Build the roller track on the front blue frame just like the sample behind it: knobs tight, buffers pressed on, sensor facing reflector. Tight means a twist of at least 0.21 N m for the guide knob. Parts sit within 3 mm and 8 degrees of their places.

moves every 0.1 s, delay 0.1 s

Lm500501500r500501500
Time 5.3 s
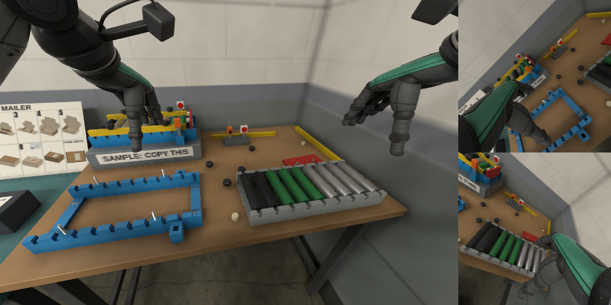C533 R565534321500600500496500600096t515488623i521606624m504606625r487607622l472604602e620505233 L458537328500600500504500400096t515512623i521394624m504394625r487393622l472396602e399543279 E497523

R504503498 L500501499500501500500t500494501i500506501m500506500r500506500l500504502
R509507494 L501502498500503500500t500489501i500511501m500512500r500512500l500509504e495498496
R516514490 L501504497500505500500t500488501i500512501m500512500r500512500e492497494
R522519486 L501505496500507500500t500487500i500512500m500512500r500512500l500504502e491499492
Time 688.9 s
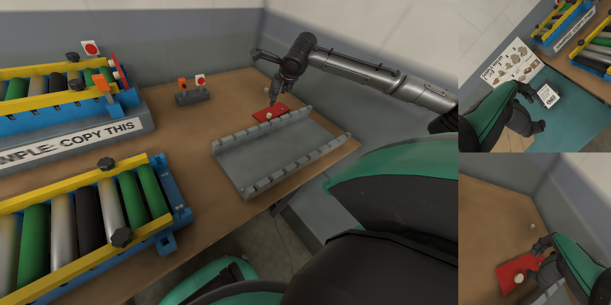C550 R547581386501600504522496597032t515523625i524570625m507570626r490540566l479539559e605534303 L354546200500600501535501406046t515484624i524422626m507423625r490460566l478461559e411553143 E468542

R503500533501490500500
R503501533501490501500
R504501534501490501500
R504502535501490500500
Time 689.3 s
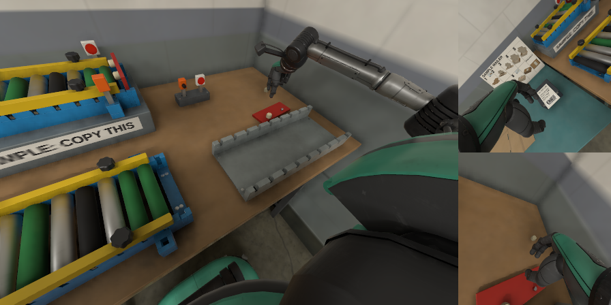C550 R548582401500600503507497600032t515523625i524570625m507570626r490540566l479539559e600538308 L354546200500600501535501406046t515484624i524422626m507423625r490460566l478461559e411553143 E468542

R504503537501490500500
R503505535501490500500
R503506532501491500500
R503507527501492500500
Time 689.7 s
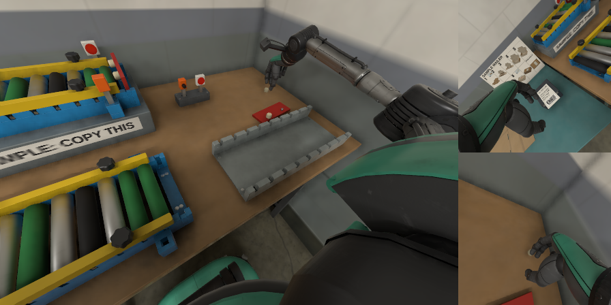C550 R550583416499600503492497600032t515523625i524570625m507570626r490540566l479539559e591542315 L354546200500600501535501406046t515484624i524422626m507423625r490460566l478461559e411553143 E468542

R503508522501493500500
R502506517501495500500
R502505512501497500500
R501502507501498500500
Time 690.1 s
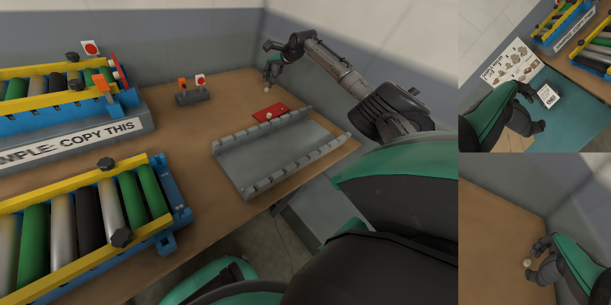C550 R551586426499600503481497598032t515523625i524570625m507570626r490540566l479539559e581545321 L354546200500600501535501406046t515484624i524422626m507423625r490460566l478461559e411553143 E468542

hold
hold
hold
R500505500
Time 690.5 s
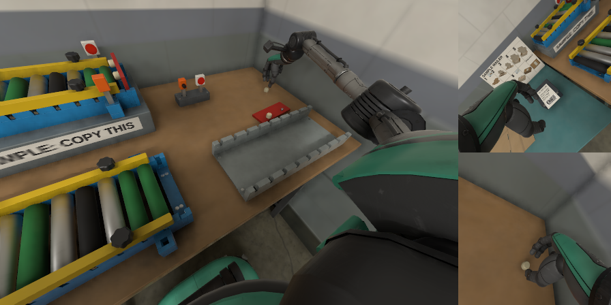C550 R551587428499600504479496598032t515523625i524570625m507570626r490540566l479539559e579545322 L354546200500600501535501406046t515484624i524422626m507423625r490460566l478461559e411553143 E468542

R501509500
R501510499e502500499
R500509499
hold
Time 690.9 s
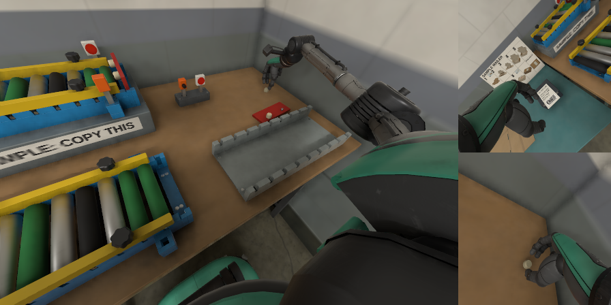C550 R551590428499600504479496598032t515523625i524570625m507570626r490540566l479539559e580546321 L354546200500600501535501406046t515484624i524422626m507423625r490460566l478461559e411553143 E468542

R500502500
hold
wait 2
R500501500
R500503500
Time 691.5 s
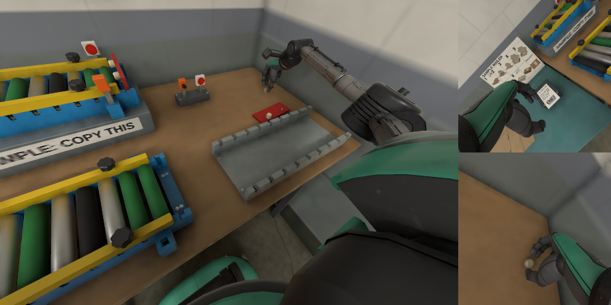C550 R551592428499600504479496598032t515523625i524570625m507570626r490540566l479539559e580546321 L354546200500600501535501406046t515484624i524422626m507423625r490460566l478461559e411553143 E468542

R500504500
R500505499
R500505499
R501504500
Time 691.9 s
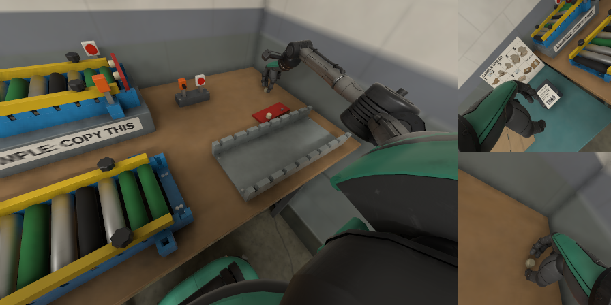C550 R551594428499600504479496598032t515523625i524570625m507570626r490540566l479539559e580546321 L354546200500600501535501406046t515484624i524422626m507423625r490460566l478461559e411553143 E468542

R500504500
R500504500
R500504500
R500500500
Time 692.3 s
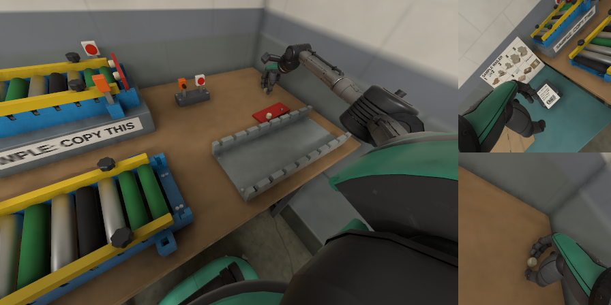C550 R551595428499600504479496598032t515523625i524570625m507570626r490540566l479539559e580547321 L354546200500600501535501406046t515484624i524422626m507423625r490460566l478461559e411553143 E468542

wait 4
Rt500500499
Rt500502499m500499500
R501500501t500503499
R502499502t500507499i500498500m500497499r500500499l500500499
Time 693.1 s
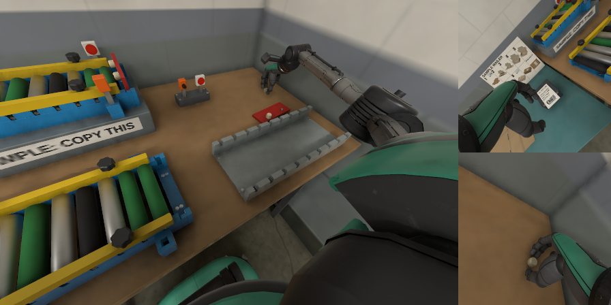C550 R551596428499600504479496598031t515524624i524570625m507570626r490540566l479539559e579547321 L354546200500600501535501406046t515484624i524422626m507423625r490460566l478461559e411553143 E468542

R502499501t501511498i499495499m500495498r500500497l501500497
Rt501513498i499494499m499494498
Rt499496501i500499500m500500501r500500502l500500502
Rt499496501m500500501r500500502l500500502
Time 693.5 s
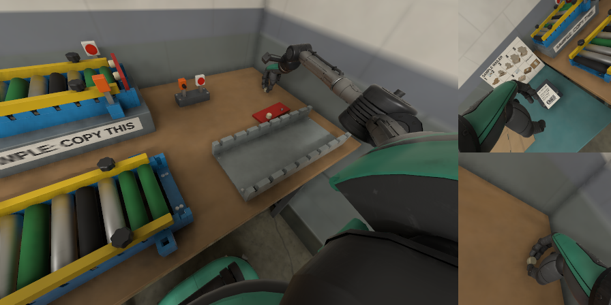C550 R552596428499600504479496598016t516534623i523566625m506565624r490540563l479539557e579547321 L354546200500600501535501406046t515484624i524422626m507423625r490460566l478461559e411553143 E468542

Rt500499500i500499500m500499500r500501499l500501499
Rt500496501i500501500m500501500r500500501l500500501
hold
Rl500500502
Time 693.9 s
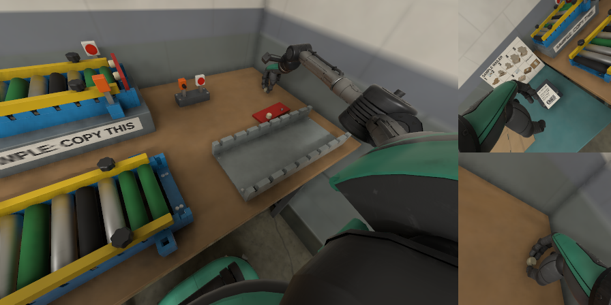C550 R552596428499600504479496598022t515529624i523566625m506566625r490540565l479539558e579547321 L354546200500600501535501406046t515484624i524422626m507423625r490460566l478461559e411553143 E468542

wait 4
Rt500505500i500497500m500496500
Rt500506500
Ri500497500m500496500
Rt500505500i500497500m500496500
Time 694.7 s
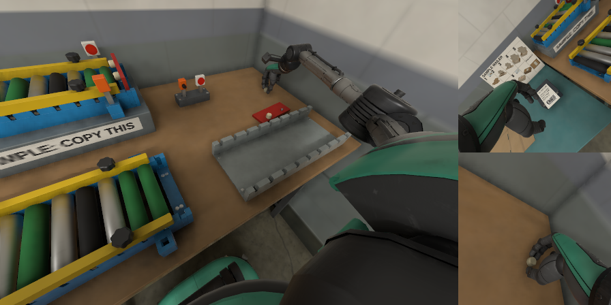C550 R552595428499600504479496598020t515530624i523565625m506564625r490540566l479539560e579547321 L354546200500600501535501406046t515484624i524422626m507423625r490460566l478461559e411553143 E468542

Rt500505500i500497500m500495500
Rt500499500i500496500m500501500
Rt500505498i500499500m500498499r500500499
Rt501511496i500497499m500496498r500500497l500500498
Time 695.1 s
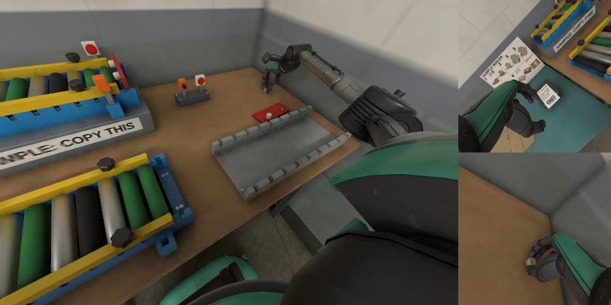C550 R552595428499600504479496598016t515531625i524563625m506563626r490540566l479539560e579547321 L354546200500600501535501406046t515484624i524422626m507423625r490460566l478461559e411553143 E468542

Rt501512496m500495498
Rt501509497r500500497l501500497
Ri499496499m500494498r500500497
Rr500500497l501501498
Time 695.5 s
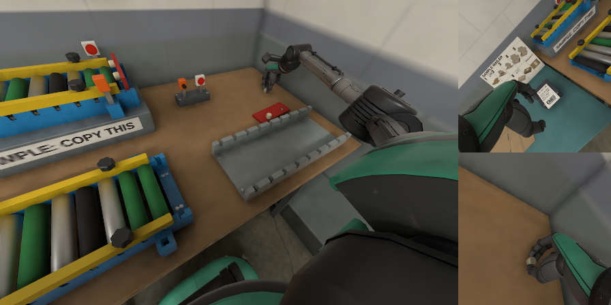C550 R552595428499600504479496598014t516534624i524563625m507562625r490540563l479539557e579547321 L354546200500600501535501406046t515484624i524422626m507423625r490460566l478461559e411553143 E468542

Rt500509498r500500497l500500498
hold
Rt500510498i499495499r500501497l500500498
Rt501511497l500501498
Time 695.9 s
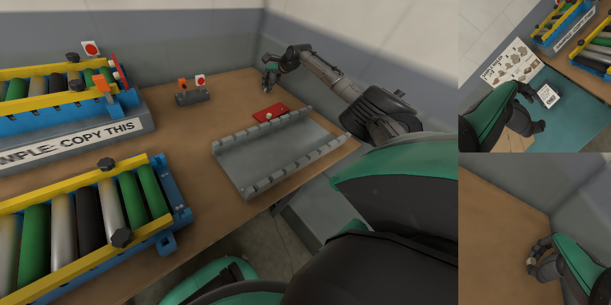C550 R552595428499600504479496598014t516533624i524563625m507562625r490540560l479540555e579547321 L354546200500600501535501406046t515484624i524422626m507423625r490460566l478461559e411553143 E468542

Rr500501498l500501498
Ri499495498r500501498l500501498
hold
hold
R500498500t500509497i499496499r499501499l500501499
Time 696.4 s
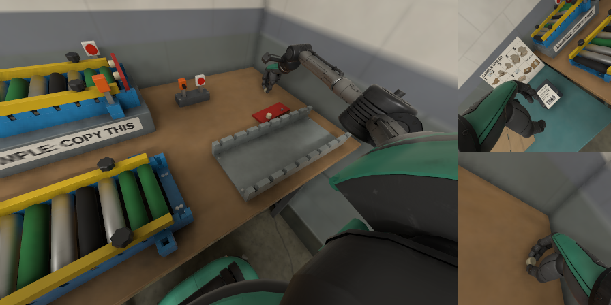C550 R552595428499600504479496598014t516533624i524563625m507562625r490541557l478541552e579547321 L354546200500600501535501406046t515484624i524422626m507423625r490460566l478461559e411553143 E468542

R500497500
R500495500
R500494500
R500494500
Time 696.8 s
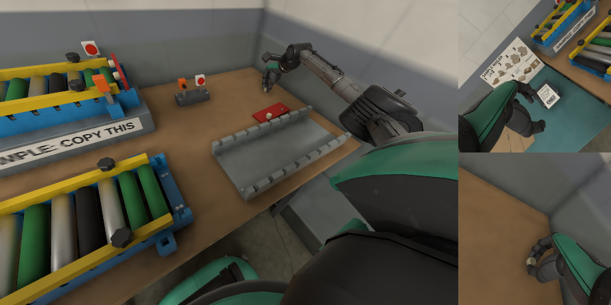C550 R552594428499600504479496598014t516533624i523563625m507562625r490542556l478542551e579547321 L354546200500600501535501406046t515484624i524422626m507423625r490460566l478461559e411553143 E468542

R500494499
R500494500
R501494500
R500496500t500511497r500501500
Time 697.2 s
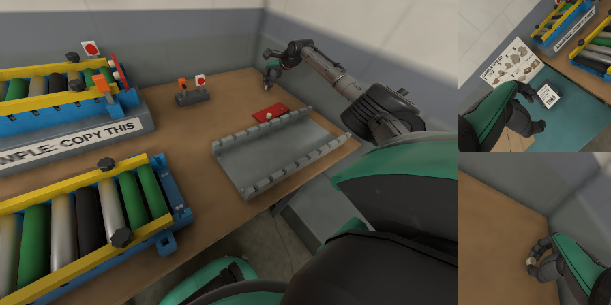C550 R552592428499600504479496598014t516533624i523563625m507562625r490542556l478542551e579546321 L354546200500600501535501406046t515484624i524422626m507423625r490460566l478461559e411553143 E468542

R500497500
R500498500
Ri499495498m499494497
hold
